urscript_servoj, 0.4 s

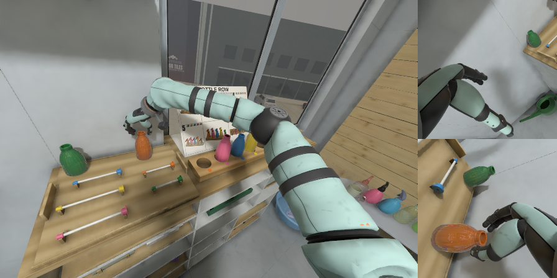R joints 113 52 -82 73 115 -58 -11, 702 -90 126, 34 -15 -93, 40 92 0, 40, tips 12 13 104, 18 66 106, 4 66 106. L joints 34 112 34 104 150 -122 74, 411 373 335, 0 0 -100, -100 0 0, 81, tips 13 10 103, 18 -89 104, 3 -90 105. Torso joints 131. Base. Head -31 19. Camera 226 -48 415, 68 -49 -55, -50 -85 15
servoj([1.9681, 0.9051, -1.4267, 1.2796, 2.0037, -1.0208, -0.1879]) # right
rq_move(129) # right
set_thumb([0.012, 0.013, 0.104]) # right
set_index([0.018, 0.066, 0.106]) # right
set_middle([0.004, 0.066, 0.106]) # right
servoj([0.6003, 1.9522, 0.5874, 1.8071, 2.6101, -2.1367, 1.2967]) # left
rq_move(0) # left
set_thumb([0.013, 0.010, 0.103]) # left
set_index([0.018, -0.089, 0.104]) # left
set_middle([0.003, -0.090, 0.105]) # left
set_torso([0.131])
set_base([0.000, 0.000, 0.0000])
set_head([-0.5480, 0.3371])

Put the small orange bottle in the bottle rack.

servoj([1.9549, 0.8997, -1.4267, 1.2721, 1.9925, -1.0091, -0.1953]) # right
rq_move(141) # right
set_thumb([0.013, 0.015, 0.104]) # right
set_index([0.018, 0.064, 0.106]) # right
set_middle([0.004, 0.064, 0.105]) # right
set_base([0.000, 0.000, -0.0006])
